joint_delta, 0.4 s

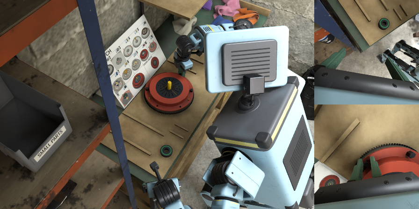R joints 137 41 -96 100 -80 91 -3, 533 -199 72, 0 0 -100, -88 48 0, 21. L joints 148 115 -78 138 119 -93 -16, 289 398 154, 33 -35 -88, -72 -70 0, 110. Torso joints 299. Base. Camera 89 724 1237, 31 -48 -82, -84 -55 0

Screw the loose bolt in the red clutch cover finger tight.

R482498524489489515206500
